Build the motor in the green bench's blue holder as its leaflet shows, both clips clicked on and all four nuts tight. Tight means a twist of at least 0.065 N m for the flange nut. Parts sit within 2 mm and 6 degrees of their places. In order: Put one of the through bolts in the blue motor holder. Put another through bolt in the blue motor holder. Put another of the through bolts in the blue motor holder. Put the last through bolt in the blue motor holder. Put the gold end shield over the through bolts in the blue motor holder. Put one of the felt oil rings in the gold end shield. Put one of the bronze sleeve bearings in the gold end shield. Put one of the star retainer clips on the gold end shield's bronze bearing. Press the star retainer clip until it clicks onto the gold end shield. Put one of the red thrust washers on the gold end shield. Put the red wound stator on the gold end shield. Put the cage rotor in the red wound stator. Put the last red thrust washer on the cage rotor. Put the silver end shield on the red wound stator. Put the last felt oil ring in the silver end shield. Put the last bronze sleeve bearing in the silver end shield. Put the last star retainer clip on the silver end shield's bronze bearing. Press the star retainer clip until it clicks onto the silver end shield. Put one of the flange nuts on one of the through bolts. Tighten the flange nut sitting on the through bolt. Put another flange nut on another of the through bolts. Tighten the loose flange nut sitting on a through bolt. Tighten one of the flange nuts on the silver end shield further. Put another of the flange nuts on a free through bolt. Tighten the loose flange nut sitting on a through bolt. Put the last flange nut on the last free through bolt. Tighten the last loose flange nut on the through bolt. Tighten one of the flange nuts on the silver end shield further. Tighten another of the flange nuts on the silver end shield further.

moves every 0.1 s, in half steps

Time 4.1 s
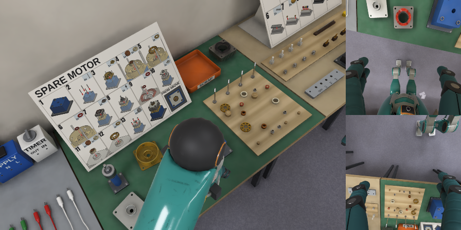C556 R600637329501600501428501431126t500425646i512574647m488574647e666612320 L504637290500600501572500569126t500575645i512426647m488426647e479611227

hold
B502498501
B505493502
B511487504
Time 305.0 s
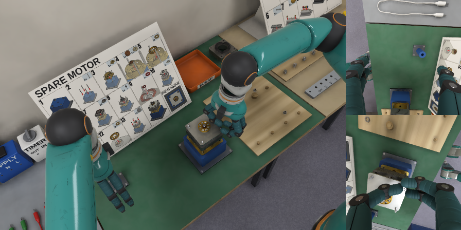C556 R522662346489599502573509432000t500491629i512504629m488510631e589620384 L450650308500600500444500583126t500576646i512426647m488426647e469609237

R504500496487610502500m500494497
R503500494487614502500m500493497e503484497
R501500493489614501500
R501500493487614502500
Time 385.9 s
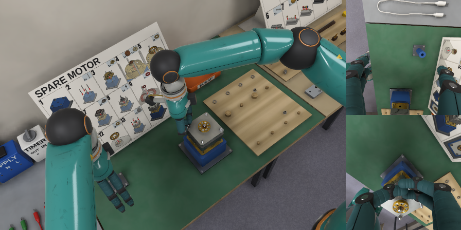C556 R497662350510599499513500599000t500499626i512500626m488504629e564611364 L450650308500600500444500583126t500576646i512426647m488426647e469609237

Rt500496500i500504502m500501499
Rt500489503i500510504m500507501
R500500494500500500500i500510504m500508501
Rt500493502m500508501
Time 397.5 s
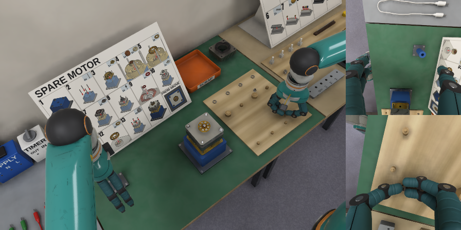C556 R576691375501600500416501554001t500490630i512507630m488509632e648619386 L450650308500600500444500583126t500576646i512426647m488426647e469609237

R500466500t500503498i500499500
R499470501
hold
R500498500
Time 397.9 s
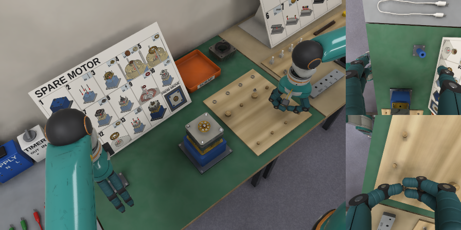C556 R576686375501600500416500553001t500490629i512507630m488509632e649618385 L450650307500600500444500583126t500576646i512426647m488426647e469609237

hold
hold
R474482484500494500500e474492509
R446462470500488500500
R426448460500482500500
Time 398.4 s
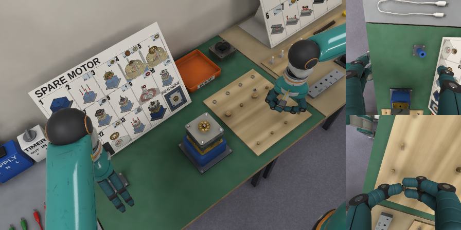C556 R571682372500600500413500550001t500490629i512506630m488509632e643617387 L450650308500600500444500583126t500576646i512426647m488426647e469609237

R418442454500478500500
R412436451500476500500
R411436450500476500500
R411438450500478500500e393474493
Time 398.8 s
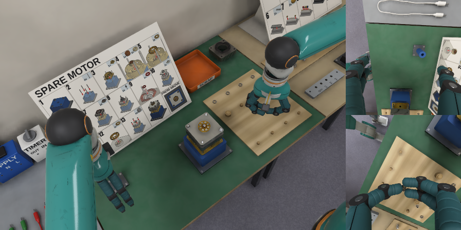C556 R552669361501600500406501534001t500490629i512506630m488509632e620615390 L450650308500600500444500583126t500576646i512426647m488426647e469609237

R412440451500478500500e397470483
R411444450500476500500e397472475
R408452447500476500500
R402466445500478503500
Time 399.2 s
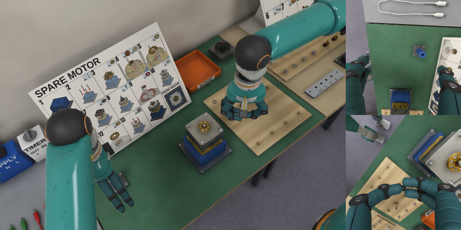C556 R533656350501600500401501517001t500490629i512506630m488509632e597609384 L450650307500600500444500583126t500576646i512426647m488426647e469609237

R399482442500478503500
R400494443500478500500
R405502447501478501500e410500444
R434514463500484503500e438502458
